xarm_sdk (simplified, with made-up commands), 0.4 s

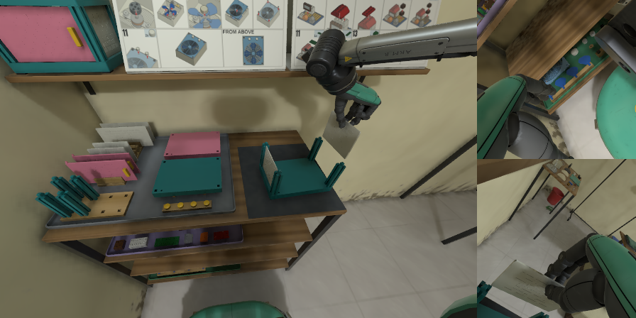R 516 -355 1038, 1 -20 -98, 5 -98 20, 0, tips 15 39 124, 24 52 125, 6 54 125, -11 43 56, -22 42 51. L 68 249 468, 4 6 -100, -99 10 -3, 96, tips 15 12 123, 21 -106 124, 4 -106 125, -13 -107 122, -28 -104 102. Base. Head -6 36. Camera 149 -9 1282, 71 -9 -70, -11 -99 2
right.set_servo_cartesian([515.7, -354.6, 1038.3, 168.4, 0.2, 2.7])
right.set_gripper_position(0)
right.move_thumb(14.8, 38.6, 124.3)
right.move_index(24.3, 52.0, 125.4)
right.move_middle(6.3, 53.5, 124.9)
right.move_ring(-10.5, 42.9, 55.7)
right.move_little(-21.9, 41.8, 50.8)
left.set_servo_cartesian([68.4, 248.6, 468.2, -178.3, 3.8, -95.6])
left.set_gripper_position(850)
left.move_thumb(15.0, 12.0, 123.1)
left.move_index(21.1, -105.7, 124.2)
left.move_middle(4.0, -106.2, 125.3)
left.move_ring(-12.5, -106.9, 121.6)
left.move_little(-28.2, -104.4, 102.2)
base.move(0.0, 0.0, 0.0)
head.move(-6.1, 36.0)

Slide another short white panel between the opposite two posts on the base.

right.set_servo_cartesian([516.9, -355.8, 1037.4, 169.4, -0.1, 2.3])
right.set_gripper_position(4)
right.move_thumb(16.7, 52.1, 119.8)
right.move_index(22.3, 44.9, 122.6)
right.move_middle(5.8, 47.7, 122.1)
right.move_ring(-10.7, 43.2, 55.3)
right.move_little(-21.5, 41.8, 50.9)
left.move_index(21.1, -105.6, 124.2)
left.move_middle(3.9, -106.2, 125.3)
base.move(-0.1, -0.2, 0.0)
